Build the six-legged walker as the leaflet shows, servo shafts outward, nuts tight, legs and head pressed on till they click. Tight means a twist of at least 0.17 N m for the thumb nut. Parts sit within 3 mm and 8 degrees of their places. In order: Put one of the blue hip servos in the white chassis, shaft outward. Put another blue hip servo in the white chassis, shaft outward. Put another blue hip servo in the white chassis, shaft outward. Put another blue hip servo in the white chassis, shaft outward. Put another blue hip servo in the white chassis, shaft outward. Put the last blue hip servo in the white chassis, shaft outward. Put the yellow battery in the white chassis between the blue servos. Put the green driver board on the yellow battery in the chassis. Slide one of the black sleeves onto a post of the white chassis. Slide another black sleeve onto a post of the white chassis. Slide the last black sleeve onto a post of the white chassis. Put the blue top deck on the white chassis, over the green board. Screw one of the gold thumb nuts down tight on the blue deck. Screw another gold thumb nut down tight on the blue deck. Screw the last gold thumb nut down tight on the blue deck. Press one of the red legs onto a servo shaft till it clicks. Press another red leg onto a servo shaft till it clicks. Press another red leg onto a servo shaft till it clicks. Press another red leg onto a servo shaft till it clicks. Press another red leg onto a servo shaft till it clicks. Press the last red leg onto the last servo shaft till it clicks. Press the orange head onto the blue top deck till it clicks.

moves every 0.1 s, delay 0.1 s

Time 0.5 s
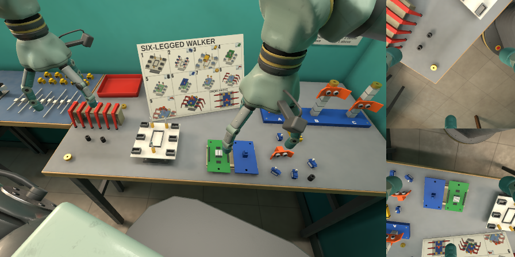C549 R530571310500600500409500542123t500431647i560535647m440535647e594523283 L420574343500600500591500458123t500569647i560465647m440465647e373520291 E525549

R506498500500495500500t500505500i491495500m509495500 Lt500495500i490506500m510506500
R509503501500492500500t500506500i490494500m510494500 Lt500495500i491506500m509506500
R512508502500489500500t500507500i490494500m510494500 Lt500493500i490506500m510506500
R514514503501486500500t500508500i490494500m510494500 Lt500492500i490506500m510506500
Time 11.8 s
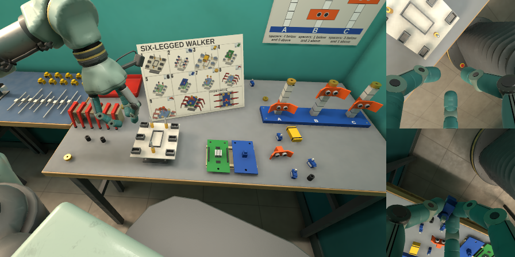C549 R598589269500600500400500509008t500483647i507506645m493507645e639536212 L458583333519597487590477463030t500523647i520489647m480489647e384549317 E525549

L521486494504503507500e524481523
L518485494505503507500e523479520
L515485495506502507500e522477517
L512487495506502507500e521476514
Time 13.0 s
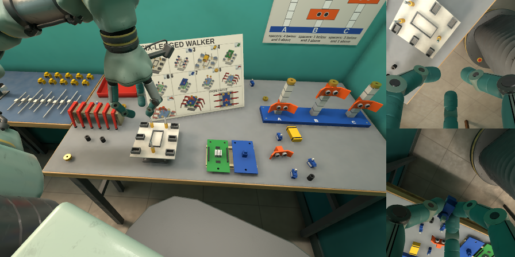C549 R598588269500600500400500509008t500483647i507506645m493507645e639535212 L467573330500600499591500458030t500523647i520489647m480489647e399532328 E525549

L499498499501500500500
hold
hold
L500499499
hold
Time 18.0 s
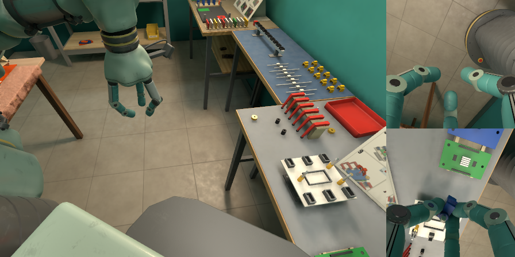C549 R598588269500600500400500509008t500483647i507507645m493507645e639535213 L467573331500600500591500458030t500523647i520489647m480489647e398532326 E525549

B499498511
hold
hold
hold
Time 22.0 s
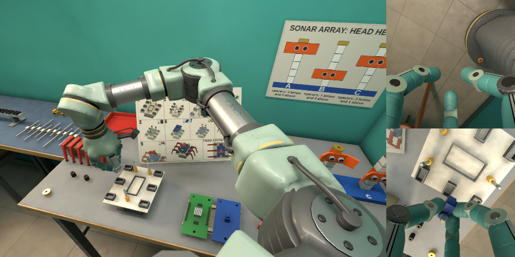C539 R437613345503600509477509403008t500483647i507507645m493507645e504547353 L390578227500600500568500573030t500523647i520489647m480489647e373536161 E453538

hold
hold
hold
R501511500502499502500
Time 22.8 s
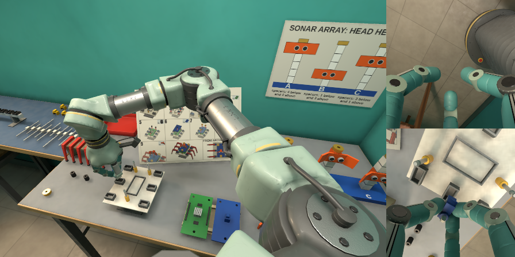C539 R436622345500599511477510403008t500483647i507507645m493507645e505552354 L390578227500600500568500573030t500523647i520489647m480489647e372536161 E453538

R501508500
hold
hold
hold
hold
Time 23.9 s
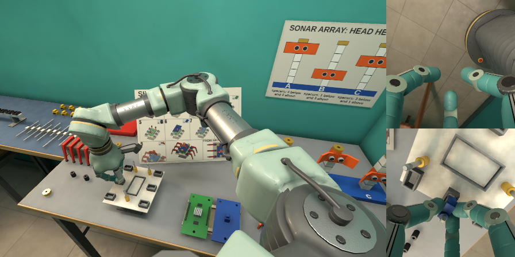C539 R436627345499599511477510403008t500483647i507507645m493507645e505555354 L390578227500600500568500573030t500523647i520489647m480489647e372536161 E453538

R501506500500500501500
R501506500
hold
hold
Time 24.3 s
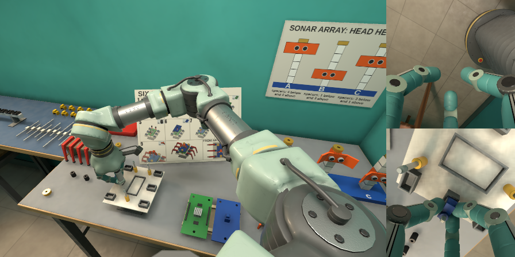C539 R436629345499599511477510403008t500483647i507507645m493507645e505557354 L390578227500600500568500573030t500523647i520489647m480489647e372536161 E453538

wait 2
Rt500508496i496495497m504495497
Rt500503498i502498499m498498499
R502498500t500497499i510503501m490503501
R501496500t500495500i512504502m488504502
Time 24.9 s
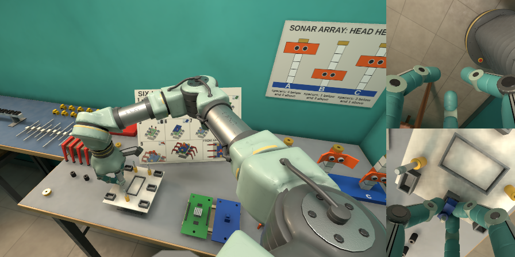C539 R436629345499599511477510403009t500483647i507507644m493507644e505557354 L390578227500600500568500573030t500523647i520489647m480489647e372536161 E453538

R501492500t500495500i512504503m487504503
R502486500i510504502m493503501
R506473500500501500500t500499500i503502501m498501501
R513460502500504500500i500501500
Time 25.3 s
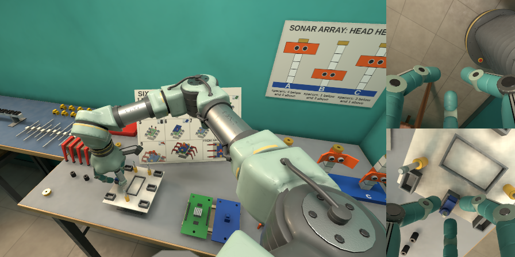C539 R436627345499599511477510403030t500477647i521511647m480511647e505555354 L390578227500600500568500573030t500523647i520489647m480489647e372536161 E453538

R532458505499509501500i498499500m501500500e529473507
R551465508499515501500e548479510
R568481510498519502500
R575494512498522502500
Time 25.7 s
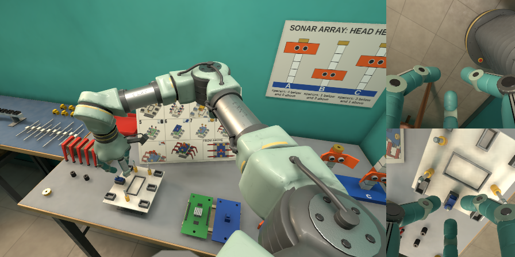C538 R447614347499599510466509406029t500477647i519511647m481511647e519547357 L390578227500600500568500573030t500523647i520489647m480489647e373536161 E453538

R578504513497523502500
R578508513497524501500
R579509510498523501500
R579508507498524501500
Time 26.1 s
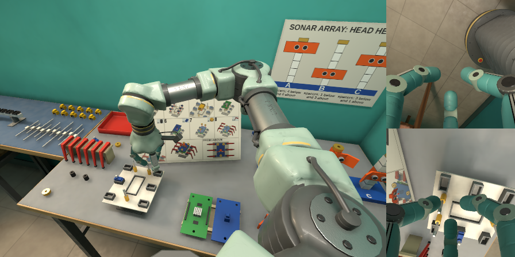C539 R472615351499600508443506418028t500477647i519511647m481511647e545550357 L390577227500600500568500573030t500523647i520489647m480489647e372536161 E453538

R579508504498524501500
R579508501498524501500
R578509496498524501500
R578509493498524501500
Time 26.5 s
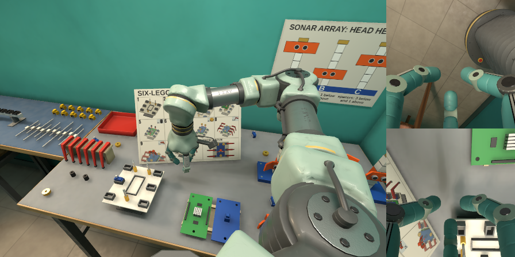C539 R497618352499600506423503436028t500477647i519511647m481511647e572553349 L390577227500600500568500573030t500523647i520489647m480489647e372536161 E453538

R577509488498525500500
R577508485498525500500
R576508480498525500500
R575508477498525500500
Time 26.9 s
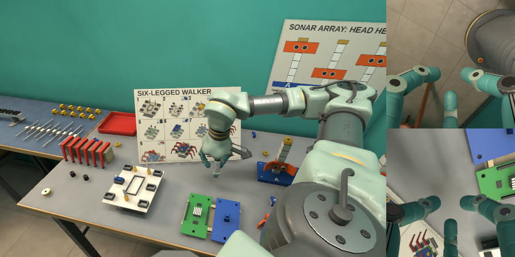C539 R522621349499600504408501460028t500477647i519511647m481511647e595554333 L390577227500600500568500573030t500523647i520489647m480489647e372536161 E453538

R575508474498525500500e557501432 Le499500501
R573509472498525500500e551502427
R571509472498524500500e545502424
R567510473498523500500e535501427
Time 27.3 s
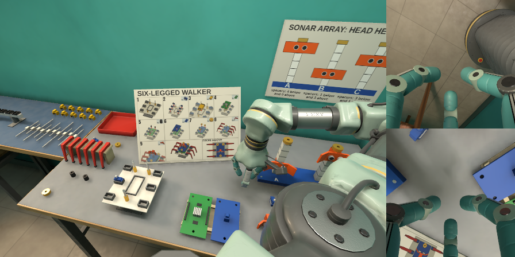C538 R547625341500600502401500488028t500477647i519511647m481511647e613555309 L389578227500600500568500573030t500523647i520489647m480489647e371537162 E453538

R555510479498518500500
R539511484499513499500
R521508491499507499500
hold
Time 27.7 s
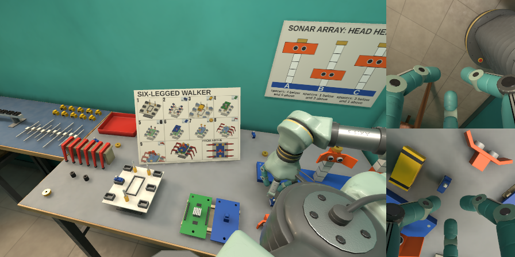C538 R564629334500600500400500508028t500477647i519511647m481511647e619555293 L389578227500600500568500573030t500523647i520489647m480489647e371537162 E453538

R503500499500501500500
hold
hold
hold
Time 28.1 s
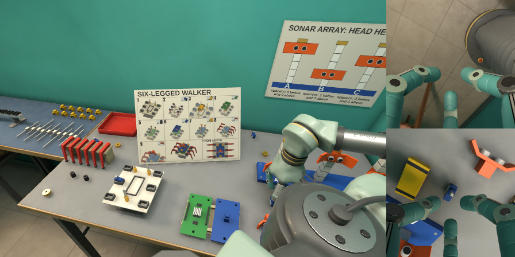C538 R565630334500600500400500510028t500477647i519511647m481511647e620555291 L389578227500600500568500573030t500523647i520489647m480489647e371537162 E453538

hold
hold
R499499499
hold
R499499499
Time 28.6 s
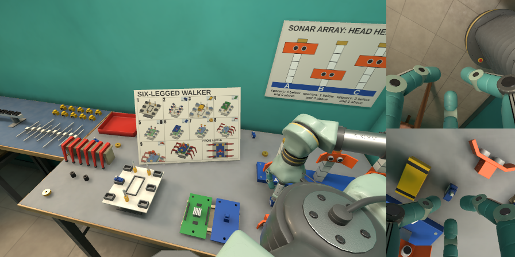C538 R565630334500600500400500510028t500477647i519511647m481511647e620555292 L389578227500600500568500573030t500523647i520489647m480489647e371537162 E453538

hold
hold
R499507499
R498516500500501500500
R498526500
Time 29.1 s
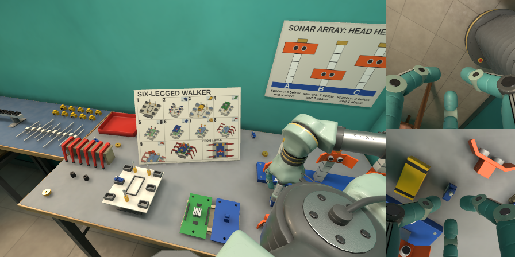C538 R565631334500600500400500510028t500477647i519511647m481511647e619556293 L389578227500600500568500573030t500523647i520489647m480489647e371537162 E453538

R499531500
R500528499
R500520499
R500511499
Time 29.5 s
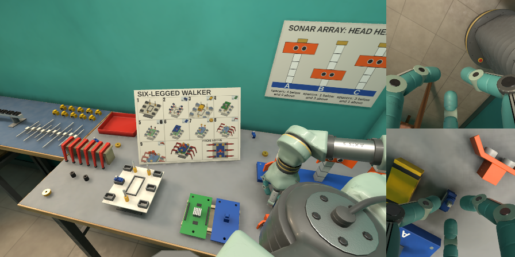C538 R564641334500600499401500510028t500477647i519511647m481511647e618559295 L389578227500600500568500573030t500523647i520489647m480489647e371537162 E453538

R500504499
hold
hold
Rt500504500i496498500m504498500
Rt500505500i495497500m504497500
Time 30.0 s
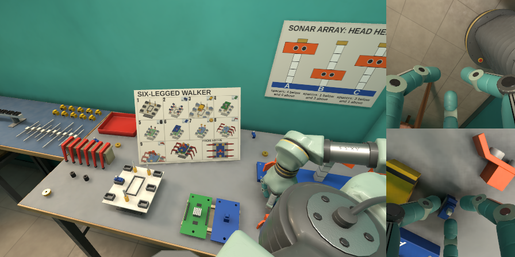C538 R564643334500600500401500510028t500478647i519511647m481511647e618559296 L389578227500600500568500573030t500523647i520489647m480489647e371537162 E453538

Rt500505500i495497500m504497500
Rt500505500i495497500m505497500
Rt500503500i495497500m505497500
Rt500500499i499499500m505497500
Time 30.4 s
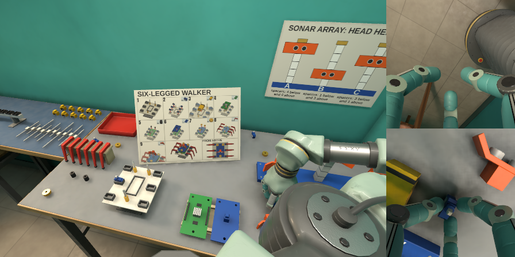C538 R564643334500600500401500510017t500483647i514508648m486508647e618559296 L389578227500600500568500573030t500523647i520489647m480489647e371537162 E453538

Ri500500499m506496499
Rt500502499i497498499m502498499
Rt500507498i493495497m504497497
Rt500510497i489493495m507496496
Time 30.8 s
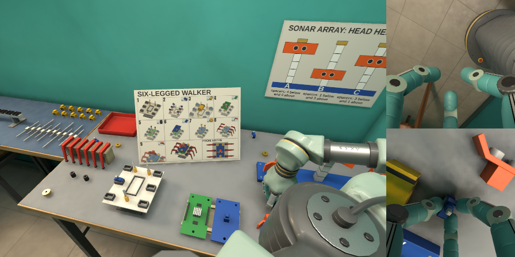C538 R564643334500600500401500510014t500482647i512508647m489507647e618559296 L389578227500600500568500573030t500523647i520489647m480489647e371537162 E453538

R500498499t500512495i488492493m510493494
R497493499500499500500i492493495
R492488500501496500500i495492496m505492495
R476483503501490500500t500510496i497492497m505492496
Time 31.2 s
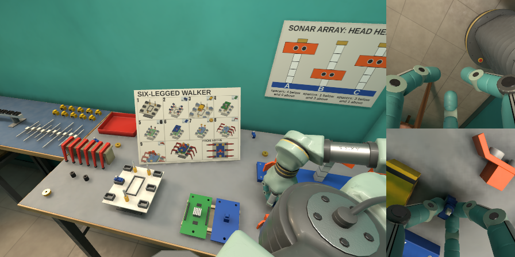C538 R564642334500600500401500510008t500483647i506506645m493507646e618559296 L389578227500600500568500573030t500523647i520489647m480489647e371537162 E453538

R459481507501482500500m504492496e484498540
R442482511501475499500e472500561
R431483513502471499500
R426485513502469499500t500511495i497492497m503492497
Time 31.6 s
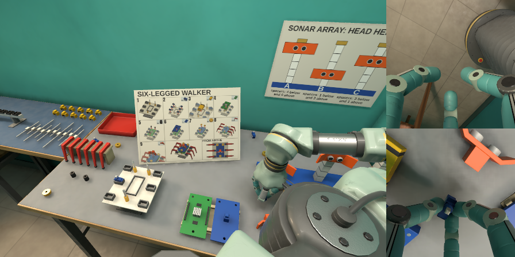C538 R550636337500600501401500490008t500483647i507506645m493506645e610558313 L389578227500600500568500573030t500523647i520489647m480489647e371537162 E453538

R424485513502468499500
R424485512502467499500
R424485512502467499500
R424485512502468499500i499492497m502491496
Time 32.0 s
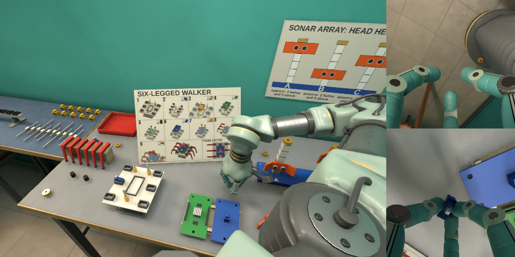C539 R526632341501600503411503455008t500482647i507505645m492506645e590556337 L389578227500600500568500573030t500523647i520489647m480489647e371537162 E453538

R423485513502468498500i493494495m508494495
R423485513502468498500e417486543 Le500500502
R423485513502467498500
R424485513502467498500
